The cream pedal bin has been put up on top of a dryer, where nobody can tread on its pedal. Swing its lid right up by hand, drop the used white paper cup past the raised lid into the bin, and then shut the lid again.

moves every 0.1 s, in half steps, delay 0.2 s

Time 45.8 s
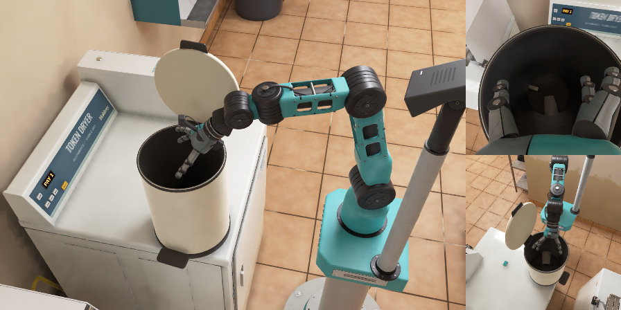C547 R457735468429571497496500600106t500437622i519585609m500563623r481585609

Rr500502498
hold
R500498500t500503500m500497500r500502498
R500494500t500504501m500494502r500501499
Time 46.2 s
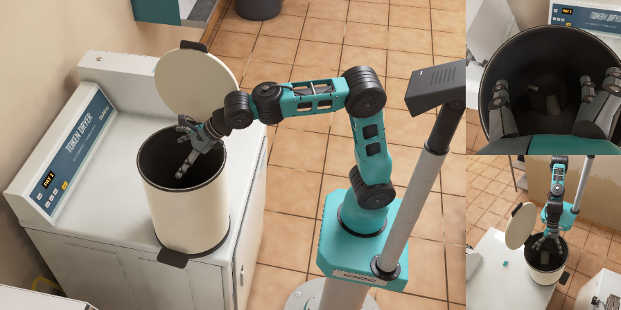C547 R457735468429571497496500600106t500436622i519586608m500563623r481584610

R500488500t500501500m500499500r500502498
R503482499499500502500t500502499m500498499r500502498
R504474498500502504500t500503499m500498499
R506468499501504506500m500497499
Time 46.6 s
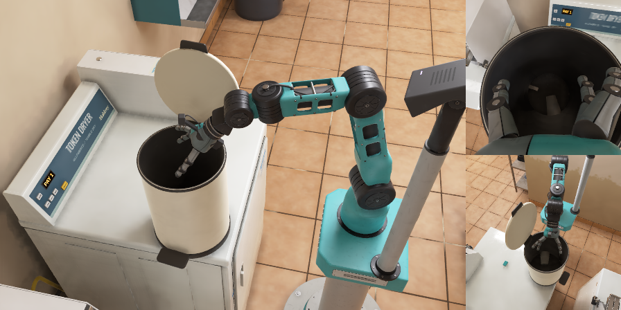C547 R457734468429571497496500600105t500439623i519586608m500559624r481584611

R507462497500504507500t500504500m500496500
R509454496501504510500t500504500m500496500
R512446496500506512500t500504500m500496500
R518438494502506513500t500503500m500496500
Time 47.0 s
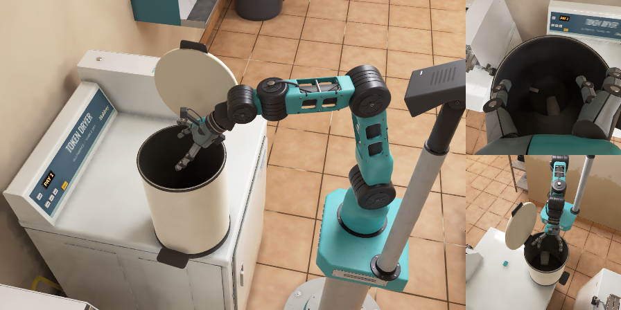C547 R458727468426568499498500600099t500442622i519586608m500556623r481584611

R522436495500508514500t500505500m500496500
R528434494499508516500t500508500m500496500
R529438495499508516500t500510500m500494500
R534438495501508517500m500496500
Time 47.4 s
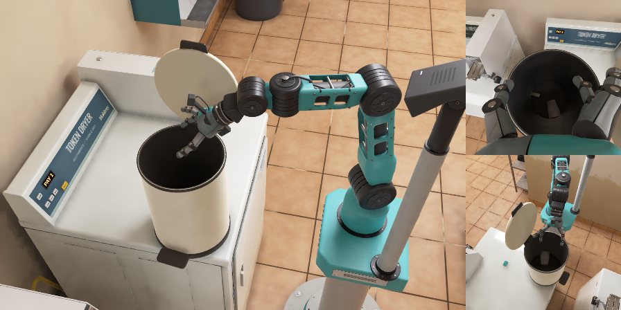C547 R462714467420560503503499600090t500446622i519586608m500551623r481584611

R533438497501510517500t500507500m500494500
R534438498501510517500t500506500
R536442499503510518500t500506500m500493500
R540442499502510520500t500506500m500496500
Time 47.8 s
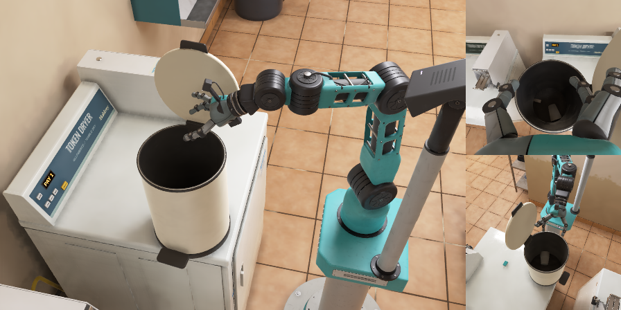C547 R468701466414550508509500600076t500455622i519586608m500546623r481584611

R540446499502510520500t500507500m500494500
R544448501502510520500t500506500
R546452505500510519500t500506500m500493500
R550454510500510519500t500506500m500495500
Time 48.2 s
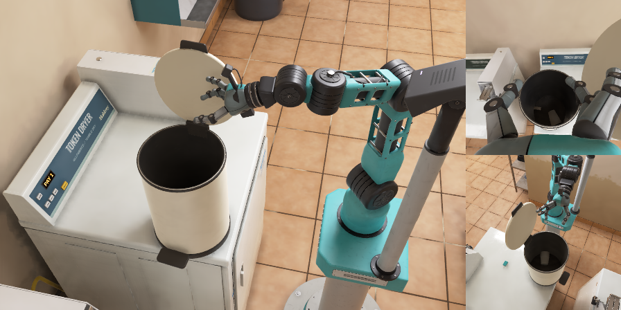C547 R476688466408538514516501599064t500461622i519586608m500540623r481584611

R552458515501508517500m500493500
R553460521501508517500
R549466531501508517500t500504500m500495500
R547472538501510517500t500505500m500495500
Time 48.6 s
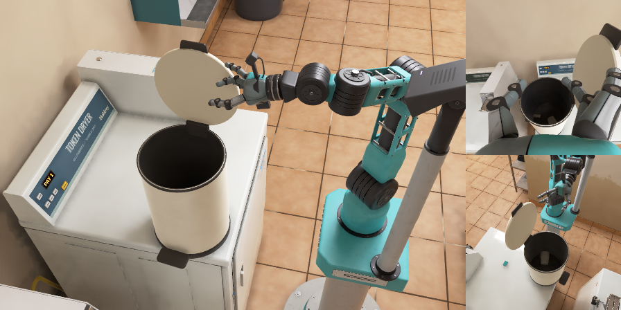C547 R487678468405525521522503597052t500467622i519586608m500534623r481584611

R546478547501508517500t500505500m500495500
R539488555500508514500t500502499m500498499
R530496561499508513500t500506498i500500501m500492498r500501499
R514504561500506512500t500502500m500498500r500502498
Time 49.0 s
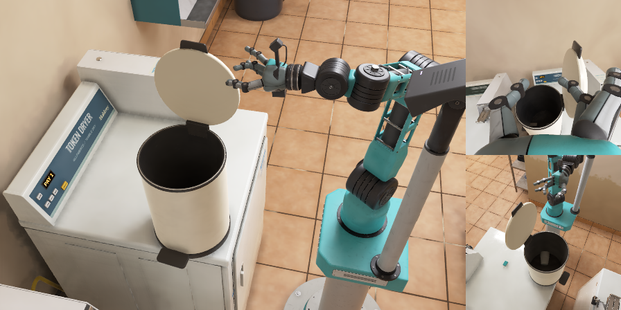C547 R497672476404512527527506596042t500471622i519586608m500528623r481584610

R497508562501504510500t500503500m500497500
R477510556502504508500t500506499i500497503m500493499r500501499
R463510548501504506500t500501500i500499500m500498500r500502498
R456506536500502504500i500500499m500501500r500503497
